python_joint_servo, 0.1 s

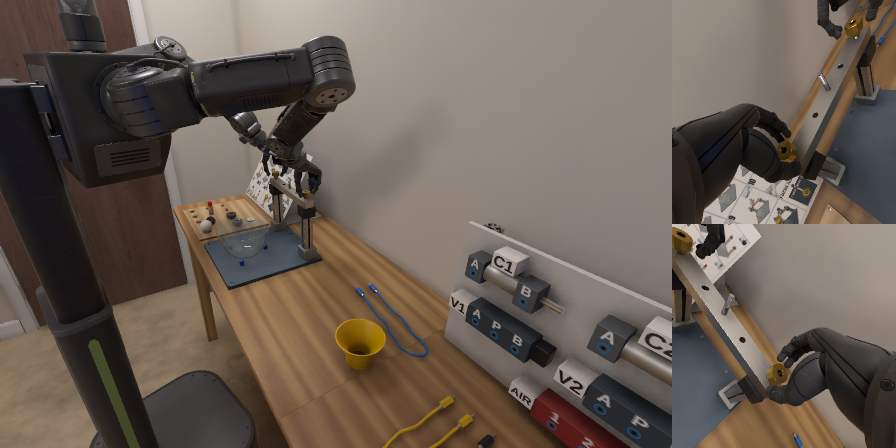R joints 106 38 -131 120 40 -56 101, 492 -130 232, 0 0 -100, 100 8 0, 34, tips 13 16 104, 20 63 105, 5 62 105, -8 34 55, -18 33 50. L joints 109 30 -139 102 65 -18 51, 542 92 230, -1 0 -100, -75 66 1, 34, tips 13 -16 104, 20 -62 105, 6 -63 106, -9 -35 54, -18 -33 49. Torso joints 850. Base. Camera -139 -853 590, 65 62 -44, 69 -72 2
right.servo_j([1.845, 0.661, -2.295, 2.103, 0.696, -0.969, 1.765])
right.gripper.move(0.034)
right.move_thumb(0.013, 0.016, 0.104)
right.move_index(0.020, 0.063, 0.105)
right.move_middle(0.005, 0.062, 0.105)
right.move_ring(-0.008, 0.034, 0.055)
right.move_little(-0.018, 0.033, 0.050)
left.servo_j([1.908, 0.523, -2.424, 1.773, 1.127, -0.314, 0.895])
left.gripper.move(0.034)
left.move_thumb(0.013, -0.016, 0.104)
left.move_index(0.020, -0.062, 0.105)
left.move_middle(0.006, -0.063, 0.106)
left.move_ring(-0.009, -0.035, 0.054)
left.move_little(-0.018, -0.033, 0.049)
torso.move(0.850)
base.move(0.000, 0.000, 0.000)

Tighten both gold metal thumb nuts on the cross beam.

right.servo_j([1.834, 0.763, -2.286, 2.073, 0.718, -0.718, 1.372])
right.move_thumb(0.013, 0.015, 0.104)
right.move_ring(-0.008, 0.034, 0.056)
right.move_little(-0.017, 0.033, 0.049)
left.servo_j([1.770, 0.596, -2.200, 1.850, 0.850, -0.698, 1.320])
left.move_thumb(0.013, -0.015, 0.104)
left.move_index(0.020, -0.062, 0.106)
left.move_ring(-0.009, -0.035, 0.055)
left.move_little(-0.018, -0.034, 0.049)
